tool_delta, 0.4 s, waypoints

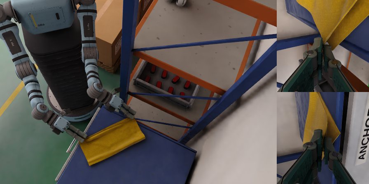R -173 1234 297, 82 38 -42, -34 93 17, 2. L 68 1236 424, 79 52 -32, -48 86 19, 1. Camera 2367, 8 91 41, 100 -8 0

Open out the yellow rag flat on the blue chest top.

R501504501500500500498 L499500501500498499499
